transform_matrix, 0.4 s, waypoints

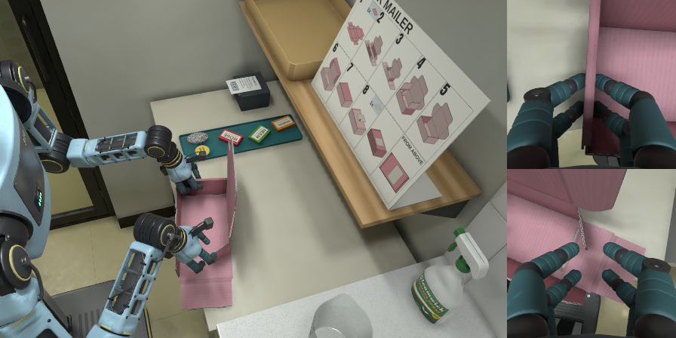R 434 -122 922, 47 11 -88, 17 -98 -4, 25, tips 19 -21 131, 19 21 131, -19 21 131, -19 -21 131. L 467 141 852, 37 -7 -93, -16 -99 1, 3, tips 18 8 130, 19 -11 131, -19 -13 130, -19 6 130. Base. Camera 341 -637 1906, 24 58 -78, 95 -31 6
right matrix: 0.867 0.170 0.468 0.434 0.131 -0.985 0.114 -0.122 0.480 -0.038 -0.877 0.922; gripper: 0.025; thumb: 0.019 -0.021 0.131; index: 0.019 0.021 0.131; middle: -0.019 0.021 0.131; ring: -0.019 -0.021 0.131
left matrix: 0.913 -0.164 0.373 0.467 -0.149 -0.986 -0.068 0.141 0.379 0.006 -0.925 0.852; gripper: 0.003; thumb: 0.018 0.008 0.130; index: 0.019 -0.011 0.131; middle: -0.019 -0.013 0.130; ring: -0.019 0.006 0.130
base: 0.000 0.000 0.000

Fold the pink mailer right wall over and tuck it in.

right matrix: 0.625 0.660 0.417 0.439 0.610 -0.746 0.267 -0.145 0.487 0.088 -0.869 0.910; index: 0.019 0.022 0.131
left matrix: 0.927 0.040 0.374 0.414 0.037 -0.999 0.014 0.157 0.374 0.001 -0.927 0.851; gripper: 0.000; thumb: 0.018 -0.013 0.119; index: 0.019 0.023 0.109; middle: -0.019 0.018 0.112; ring: -0.019 -0.023 0.110
